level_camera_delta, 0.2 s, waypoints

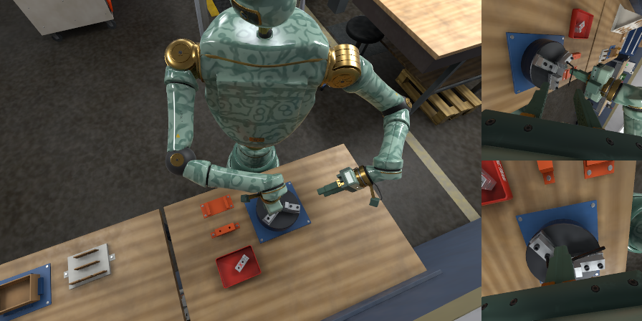R 91 902 260, 0 100 -1, -39 1 92, 0. L 283 806 280, -75 64 -15, -63 -77 -14, 42. Base. Camera 1029, -1 89 45, 100 1 0

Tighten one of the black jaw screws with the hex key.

R523500511501499501501 L500500500 B500500500
